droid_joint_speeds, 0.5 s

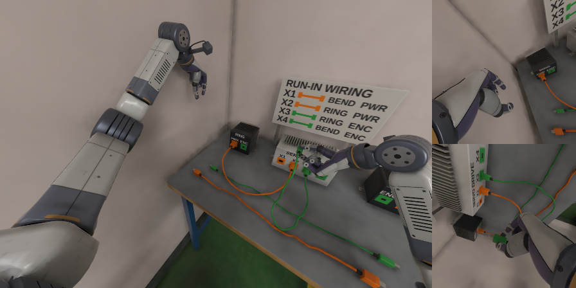R joints 43 34 -15 111 68 -91 172, 595 -154 237, 64 76 -11, -9 -7 -99, 5, tips 17 32 125, 16 59 126, 6 45 63, -10 43 56, -22 42 51. L joints 92 26 -42 58 52 -95 9, 718 266 366, 0 0 -100, -99 14 0, 23, tips 15 -21 125, 15 -73 126, 6 -44 74, -10 -40 66, -21 -39 59. Torso joints 689. Base. Head 16 36. Camera 134 27 556, 78 22 -59, 28 -96 0

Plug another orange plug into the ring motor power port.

[0.01, -0.01, -0.01, 0.00, -0.01, 0.00, 0.01, 1.00, 0.000, 0.000, 0.000, 0.000, 0.000, 0.000, 0.000, 0.000, 0.000, 0.000, 0.000, 0.000, 0.000, 0.000, 0.000, -0.01, 0.02, 0.01, 0.01, 0.01, 0.01, -0.01, 0.76, 0.000, 0.000, 0.000, 0.000, 0.000, 0.000, 0.000, 0.000, 0.000, 0.000, 0.000, 0.000, 0.000, 0.000, 0.000, 0.000, 0.000, 0.000, 0.027, 0.00, 0.00]
